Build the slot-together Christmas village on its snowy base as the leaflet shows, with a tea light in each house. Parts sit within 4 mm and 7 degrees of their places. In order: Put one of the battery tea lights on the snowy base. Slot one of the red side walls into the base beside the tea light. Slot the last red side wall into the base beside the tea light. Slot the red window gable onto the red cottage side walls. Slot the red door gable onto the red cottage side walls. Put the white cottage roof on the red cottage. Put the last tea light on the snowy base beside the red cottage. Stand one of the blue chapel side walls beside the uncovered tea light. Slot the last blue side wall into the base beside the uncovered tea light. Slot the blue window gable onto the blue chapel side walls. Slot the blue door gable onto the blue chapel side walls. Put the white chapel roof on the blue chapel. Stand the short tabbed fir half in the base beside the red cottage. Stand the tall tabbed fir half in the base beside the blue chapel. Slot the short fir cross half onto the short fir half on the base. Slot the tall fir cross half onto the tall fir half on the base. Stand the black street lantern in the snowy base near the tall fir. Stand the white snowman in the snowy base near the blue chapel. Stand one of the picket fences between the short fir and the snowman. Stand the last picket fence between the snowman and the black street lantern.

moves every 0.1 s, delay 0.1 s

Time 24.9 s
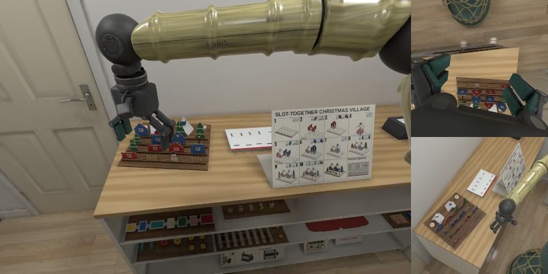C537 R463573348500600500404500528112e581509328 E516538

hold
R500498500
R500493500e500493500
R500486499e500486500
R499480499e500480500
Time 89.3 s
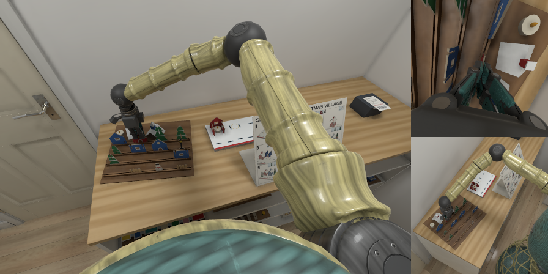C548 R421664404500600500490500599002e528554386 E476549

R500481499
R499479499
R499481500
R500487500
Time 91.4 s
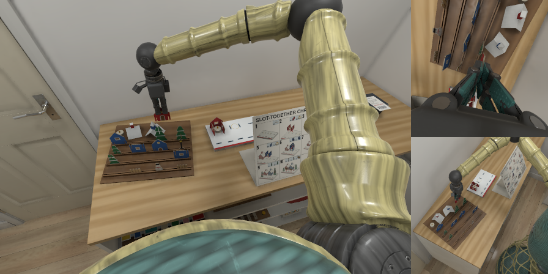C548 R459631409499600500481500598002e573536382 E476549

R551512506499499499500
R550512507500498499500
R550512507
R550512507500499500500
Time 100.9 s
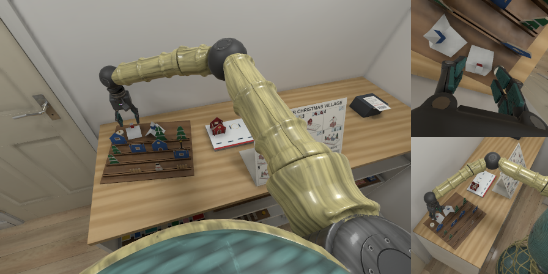C548 R408657422500600500405500469065e516565385 E476549

hold
hold
hold
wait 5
R501509500500500500467
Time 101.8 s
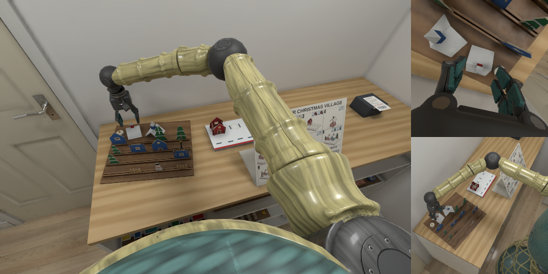C548 R408657422500600500405500469065e516565385 E476549

R501518501
R500519501
R499513500
R500507499
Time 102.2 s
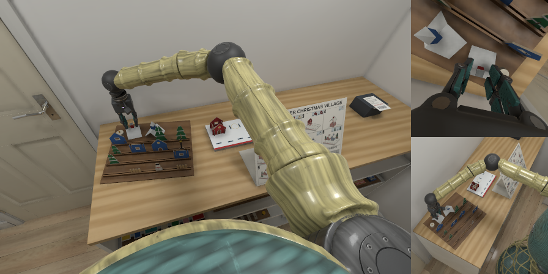C548 R408664422500600500405500469032e515569384 E476549

hold
hold
R500500500500500500477
hold
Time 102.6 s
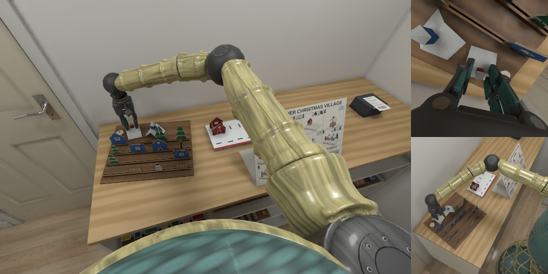C548 R408665422500600500405500469029e515569385 E476549

hold
hold
R500498500
R500493500
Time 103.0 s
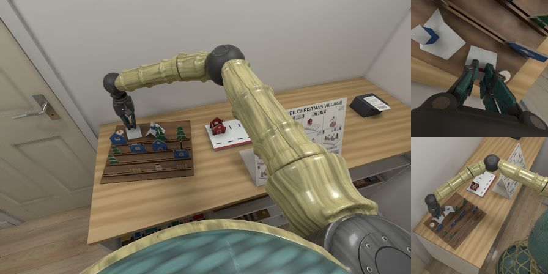C548 R408665422500600500405500469015e515569385 E476549

R500487499
R500483499
R500482500
R499488500
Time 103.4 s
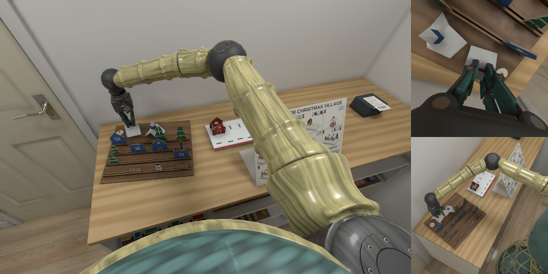C548 R408658422500600500405500469015e516565385 E476549

hold
hold
R500500500
hold
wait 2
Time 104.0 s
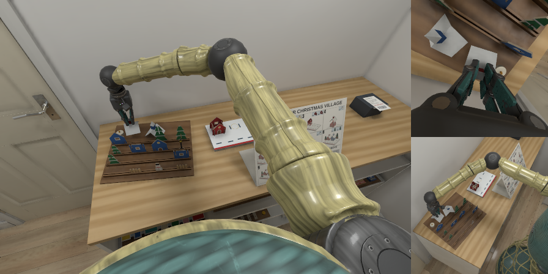C548 R408657422500600500405500469015e516565385 E476549

R501500500
hold
hold
hold
R500495500500504500500
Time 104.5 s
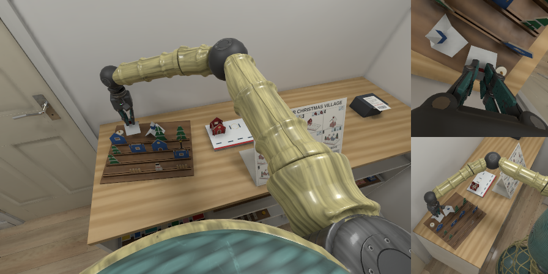C548 R408657422500600500405500469015e517565385 E476549

R503490500500508500500
R510485499500513500500
R518482499499516500500
R528480501499518500500
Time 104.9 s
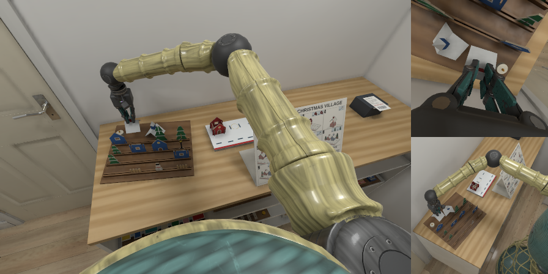C548 R412652422499600500401499487015e522560386 E476549

R537480501499519500500
R546481501500519500500
R551482500499517500500
R554484500499515499500
